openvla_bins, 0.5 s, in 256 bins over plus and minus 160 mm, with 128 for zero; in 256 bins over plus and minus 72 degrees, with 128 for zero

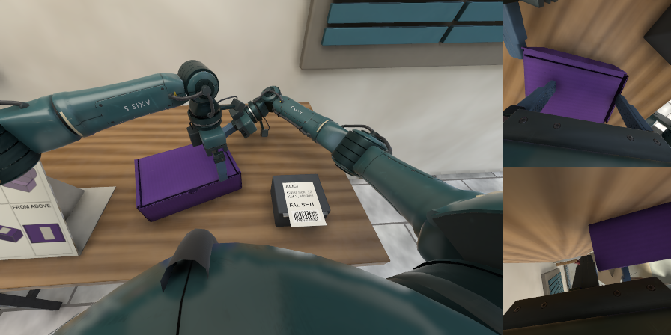R -109 -100 602, -83 53 16, 33 71 -62, 0. L -97 -18 495, 0 67 74, 42 67 -61, 110. Base. Head -14 49. Camera 1230, 0 -66 -75

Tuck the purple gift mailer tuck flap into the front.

128 128 128 128 128 128 0 129 131 129 125 129 127 255 128 128 128 128 128
